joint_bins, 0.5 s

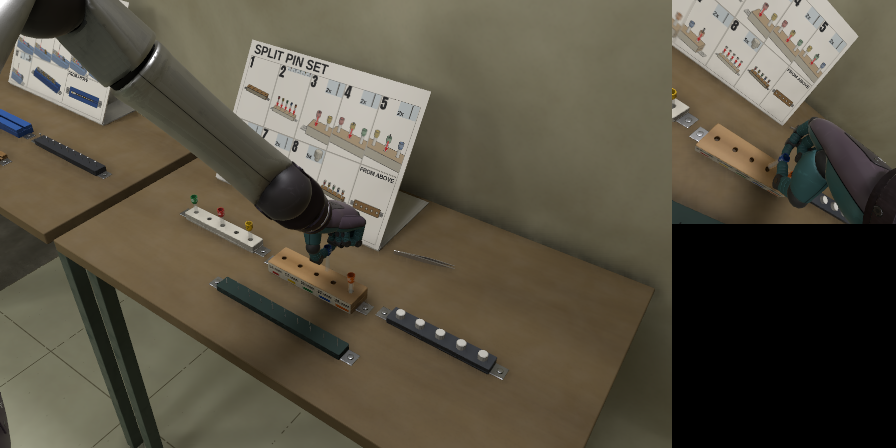R joints -37 73 -34 87 133 26 -107, 645 149 83, 5 1 -100, 96 26 5, 2, tips 18 34 106, 19 57 108, 6 45 64, -10 42 58, -22 42 52. Torso joints 837. Base. Camera 181 -442 725, 50 62 -61, 78 -63 0

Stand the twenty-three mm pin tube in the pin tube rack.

129 134 129 124 134 129 124 0 128 128 128 128 128 128 128 128 128 128 128 128 128 128 128 129 128 128 128
